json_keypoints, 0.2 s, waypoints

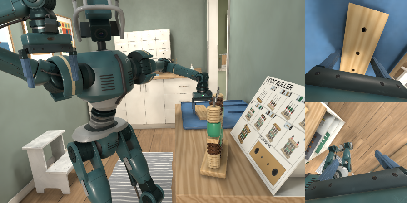R 259 -326 346, 0 0 -100, 0 -100 0, 110. L 246 519 20, 0 0 -100, -74 -67 0, 92. Base. Camera 841 -560 408, -66 71 -25, 74 67 -7
{"right": {"points": [259.1, -325.9, 465.5, 259.1, -260.9, 345.5, 259.2, -390.9, 345.5]}, "left": {"points": [246.1, 519.4, 140.3, 204.5, 481.8, 20.3, 287.9, 557.0, 20.3]}, "base": [0.0, 0.0, 0.000]}

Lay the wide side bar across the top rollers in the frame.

{"right": {"points": [259.1, -326.0, 465.5, 259.2, -260.9, 345.5, 259.2, -390.9, 345.5]}, "left": {"points": [246.2, 519.3, 140.6, 219.5, 495.2, 20.6, 273.1, 543.5, 20.6]}}
